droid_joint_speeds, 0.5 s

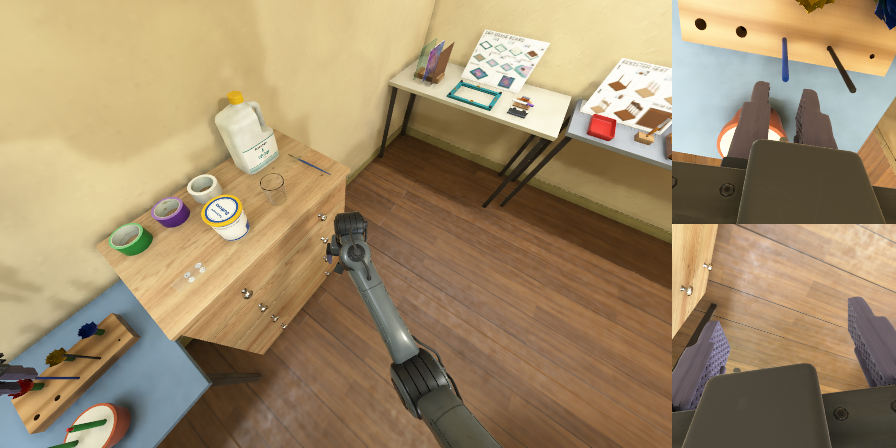R joints 31 -12 -28 73 17 -106 14, 545 0 904, 0 0 -100, 0 -100 0, 94. L joints 56 110 -91 82 -58 16 127, 149 753 944, 0 -1 -100, 88 -48 0, 24. Torso joints 633. Base. Camera 230 6 1594, 55 5 -83, 9 -100 0

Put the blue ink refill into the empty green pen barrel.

[0.00, 0.00, 0.00, 0.00, 0.00, 0.00, 0.00, 0.00, -0.03, -0.16, -0.15, -0.14, 0.14, 0.04, 0.03, 0.75, 0.000, 0.000, 0.000, 0.000]
